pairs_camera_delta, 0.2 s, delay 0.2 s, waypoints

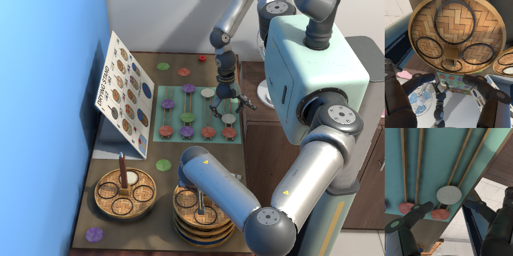R 140 -53 1878, 8 82 56, 92 -28 28, 57, tips 0 -38 135, 23 102 129, 0 36 137, -23 100 131. L 39 172 1450, 16 27 95, -99 2 16, 49, tips 0 35 130, 23 -103 129, 0 -32 132, -23 -103 129. Camera 1332, 2 -71 -71

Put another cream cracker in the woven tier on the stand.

R: position x=+2 y=+1 z=+2 rotation rx=+0.2 ry=+0.0 rz=+0.2 thumb thumb_x=+0 thumb_y=+0 thumb_z=+0 index index_x=+0 index_y=+0 index_z=+0 middle middle_x=+0 middle_y=+0 middle_z=+0 ring ring_x=+0 ring_y=+3 ring_z=-3 | L: position x=+0 y=+0 z=+0 rotation rx=+0.0 ry=+0.0 rz=+0.0 grip=+1 thumb thumb_x=+0 thumb_y=+0 thumb_z=+0 index index_x=+0 index_y=+0 index_z=+0 middle middle_x=+0 middle_y=+0 middle_z=+0 ring ring_x=+0 ring_y=+0 ring_z=+0
